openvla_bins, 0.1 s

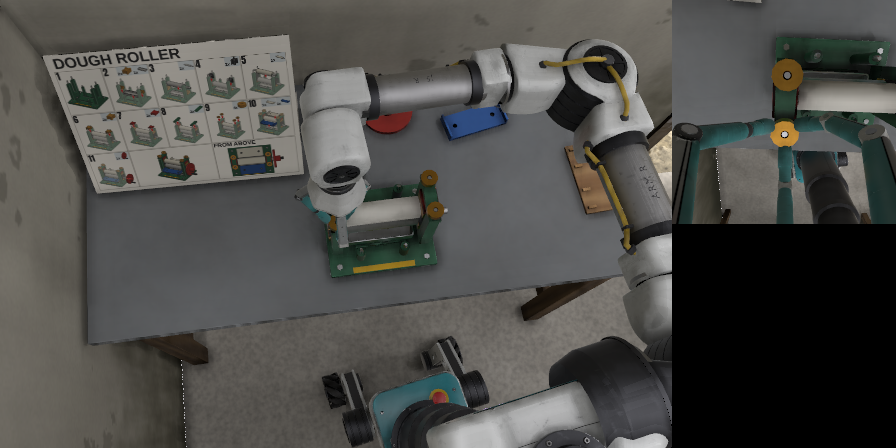R 2 -3 1058, 1 31 95, 94 33 -11, 22, tips 0 -17 198, 16 9 199, -14 10 198. Base. Camera 1179, 0 -31 -95

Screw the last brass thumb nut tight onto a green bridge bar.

128 128 128 128 133 144 40 128 128 128 128 128 128 128 128 128 128 128 128
